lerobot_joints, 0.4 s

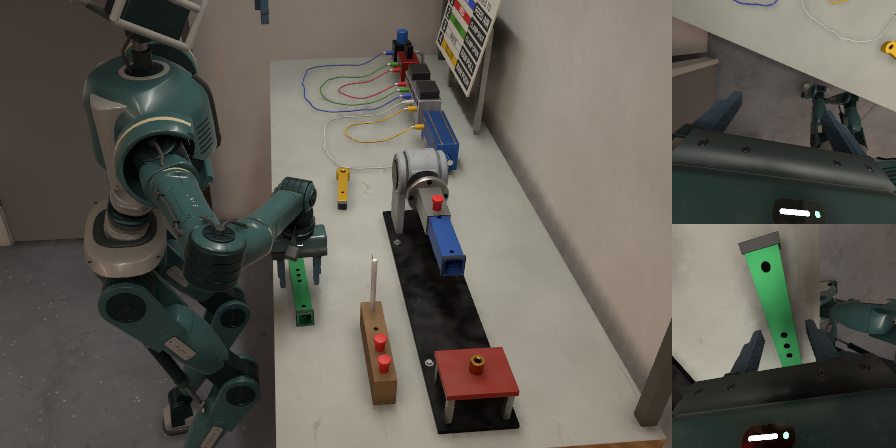R joints 105 81 -120 140 -100 79 -27, 283 -293 38, 0 -1 -100, -100 8 0, 58. L joints 9 129 0 93 130 -98 3, 334 471 345, 0 0 -100, 0 -100 0, 110. Torso joints 379. Base. Camera 107 -1349 943, 19 79 -58, 97 -23 0
{"right_j1.pos": 104.9, "right_j2.pos": 81.2, "right_j3.pos": -120.3, "right_j4.pos": 139.5, "right_j5.pos": -100.5, "right_j6.pos": 78.7, "right_j7.pos": -26.6, "right_grip.pos": 53, "left_j1.pos": 9.3, "left_j2.pos": 129.1, "left_j3.pos": 0.4, "left_j4.pos": 93.0, "left_j5.pos": 129.5, "left_j6.pos": -97.6, "left_j7.pos": 2.7, "left_grip.pos": 100, "t1.pos": 379.1, "forward.pos": 0.0, "left.pos": 0.0, "turn_left.pos": 0.0}

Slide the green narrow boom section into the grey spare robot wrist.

{"right_j1.pos": 101.1, "right_j2.pos": 80.0, "right_j3.pos": -122.0, "right_j4.pos": 138.4, "right_j5.pos": -104.8, "right_j6.pos": 75.0, "right_j7.pos": -25.6, "right_grip.pos": 53, "left_j1.pos": 9.3, "left_j2.pos": 129.1, "left_j3.pos": 0.4, "left_j4.pos": 93.0, "left_j5.pos": 129.5, "left_j6.pos": -97.6, "left_j7.pos": 2.7, "left_grip.pos": 100, "t1.pos": 379.1, "forward.pos": -0.1, "left.pos": -0.2, "turn_left.pos": 0.0}
